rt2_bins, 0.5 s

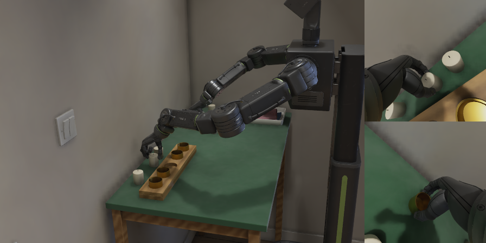R 589 -176 33, 0 0 -100, 100 0 0, 46, tips 12 7 104, 20 65 106, 5 66 105, -8 34 55, -18 33 50. L 635 267 46, 0 0 -100, -100 -1 0, 35, tips 13 -12 104, 20 -59 105, 5 -59 105, -9 -34 55, -18 -33 50. Base. Camera -8 1644 749, 32 -88 -35, -94 -33 -5

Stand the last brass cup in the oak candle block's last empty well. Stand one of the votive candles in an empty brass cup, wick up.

0 128 128 128 128 128 128 167 129 139 126 127 123 126 128 122 127 128 128 124 129 128 124 128 128 128 128 128 128 197 128 122 126 128 133 126 127 133 126 128 128 124 128 127 125 128 128 128
